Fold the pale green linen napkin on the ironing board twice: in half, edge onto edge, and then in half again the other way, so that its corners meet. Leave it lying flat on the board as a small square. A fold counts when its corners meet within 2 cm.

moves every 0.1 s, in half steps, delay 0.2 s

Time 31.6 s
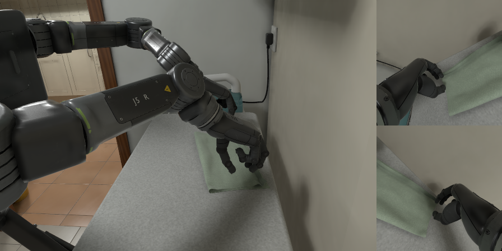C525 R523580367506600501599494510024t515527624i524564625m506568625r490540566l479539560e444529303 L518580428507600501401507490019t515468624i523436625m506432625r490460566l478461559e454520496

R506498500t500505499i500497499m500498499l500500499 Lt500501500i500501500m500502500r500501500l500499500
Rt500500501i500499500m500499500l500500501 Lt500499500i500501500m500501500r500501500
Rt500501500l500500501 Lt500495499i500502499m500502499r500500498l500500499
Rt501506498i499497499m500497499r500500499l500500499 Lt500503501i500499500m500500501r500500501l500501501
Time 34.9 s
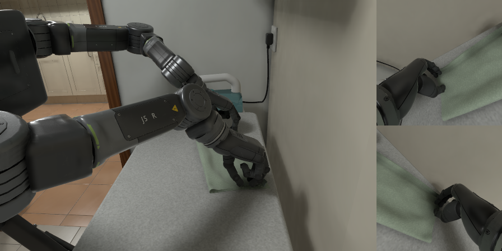C525 R525590367506600500599494510008t515537623i523559624m506559624r490540564l479539557e445534306 L519589428506600500401506490032t515469624i521421626m504423626r490460566l479461560e454525494

Ri500501500r500501499 Li500496499m500495500
Ri499503500m499505501l500501500 Lm500495500
Rt500498501i499503500m499503500l500500501 Li500496499m500495500
Ri499505501m499503500
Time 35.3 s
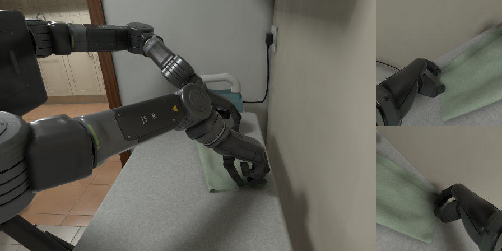C525 R525590367506600501599494510009t515536623i523560625m506560625r490540561l479540555e445534305 L519589428506600500401506490038t515469624i521416626m504417625r490460566l479461560e454525494

Ri499505501m499503500
Ri499505501m499504500
Ri499505500m500504500
Ri499504500m500504500
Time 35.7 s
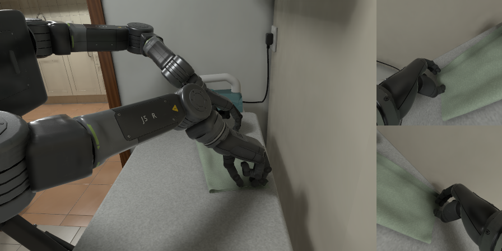C525 R525590367506600501599494510015t515535624i522565626m505564625r490541562l479540556e445534305 L519589428506600500401506490042t515469624i521412625m504412625r490460566l479461560e454525494

Ri499504500m500504500
Ri499505500m500505500
Ri500505500m500505500
Ri500505500m500505501
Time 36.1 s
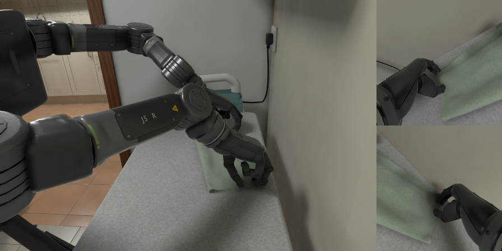C525 R525590367506600501599494510020t515535624i521571626m504569625r490541562l479540556e445534305 L519589428506600500401506490042t515469624i521412625m504412625r490460566l479461560e454525494

Ri500506500m500505501
Ri500506500m500505500
Ri500506500m500505500
R498492500500498500500t500482500i503495499m502497499r499501503l500500502 L498494500502504498500t501517500i503511500m502511500
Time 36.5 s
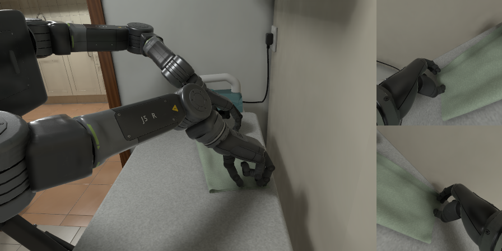C525 R525590367506600501599494510027t515535624i520577626m504576626r490541562l479540556e445534305 L519589428506600500401506490042t515469624i521412625m504412625r490460566l479461560e454525494

R498480500500492500500t500477500i503495499m502497500 L498482500502510498500t501520499
R498464498500482500500t500478500r500500502 L498466500500518500500t500520499i502508500e493476514
R498450498500472500500t500494500r500500502l500500501 L496452500500526500500t500506499e489468521
R494446506500468500500t500502500 L496454500500534500500t500497500
